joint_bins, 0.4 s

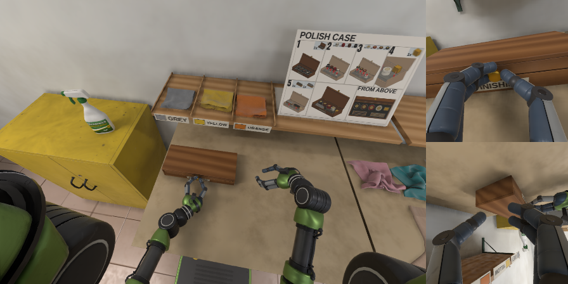R joints 11 -20 133 23 -60 -147, 450 -156 958, 34 63 -70, -88 47 0, 33, tips 0 -26 146, 12 25 147, -12 25 147. L joints -8 -34 104 98 -31 -25, 431 135 858, 100 0 -8, -2 -97 -24, 10, tips 0 13 145, 12 -9 145, -12 -18 147. Torso joints 634. Base. Camera 102 11 1631, 59 9 -80, 14 -99 0

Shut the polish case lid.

128 128 128 128 128 128 68 128 128 128 128 128 128 128 128 128 128 128 128 128 128 128 39 128 135 129 128 123 128 128 116 131 128 128 128 128
